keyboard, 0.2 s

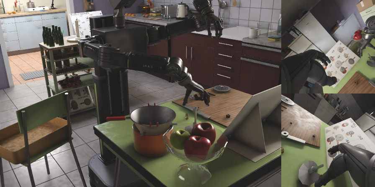R 221 520 1182, 0 100 -1, 100 0 7, 81, tips 13 -11 103, 20 89 104, 5 89 105, -9 34 58, -18 33 51. L 346 272 1414, 10 97 -24, -39 26 88, 42, tips 12 -12 104, 20 -66 105, 5 -67 105, -8 -34 55, -18 -33 50. Camera 671, -2 37 93, 100 4 0

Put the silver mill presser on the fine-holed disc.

R> f13 s1 x16 thumb 0 9 1 index 0 -11 1 middle 0 -9 0
